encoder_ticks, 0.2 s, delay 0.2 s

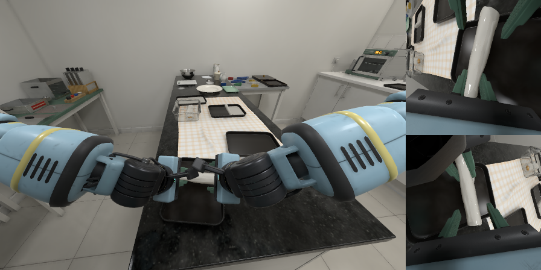R joints 147 24 -120 129 -127 54 30, 479 -29 60, 59 30 -75, 80 -7 60, 60. L joints 142 31 -122 129 43 -55 19, 501 64 37, 63 -30 -72, -74 6 -67, 28. Torso joints 389. Base. Head 0 35. Camera 209 0 409, 82 0 -57, 0 -100 0
3721,2326,687,3516,600,2668,2390,60,3658,2404,666,3518,2543,1426,2260,28,389,0,0,2048,2049,2447

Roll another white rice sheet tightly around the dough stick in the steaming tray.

3729,2362,723,3423,914,2595,2157,60,3662,2405,667,3520,2546,1426,2259,25,388,0,0,2048,2050,2447
